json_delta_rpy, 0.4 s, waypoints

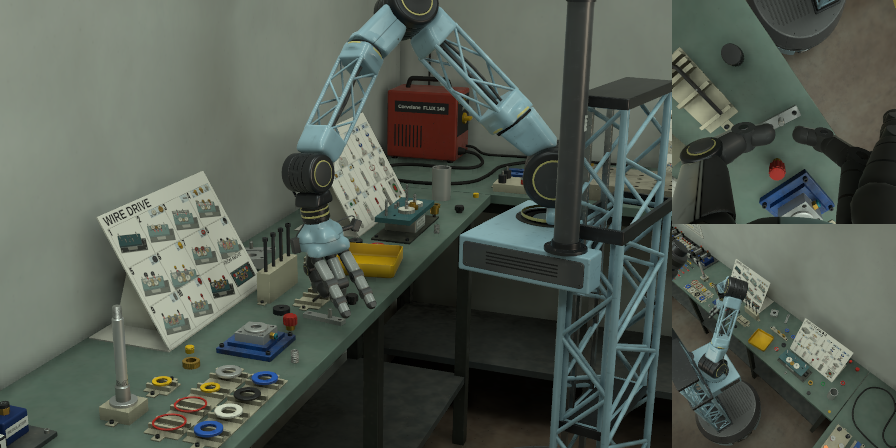R 348 475 56, -12 -10 -99, -89 45 6, 20, tips 0 -23 158, 30 125 157, 0 21 160, -30 125 156. Base. Camera -812 2098 809, 55 -78 -28, -82 -57 -1

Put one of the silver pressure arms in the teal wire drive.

{"arm": {"position": {"x": 0.9, "y": -3.1, "z": -40.9}, "rotation": {"roll": 0.0, "pitch": 0.0, "yaw": 0.5}, "thumb": {"thumb_x": 0.0, "thumb_y": 0.6, "thumb_z": 0.3}, "middle": {"middle_x": 0.0, "middle_y": 0.1, "middle_z": -0.1}}}
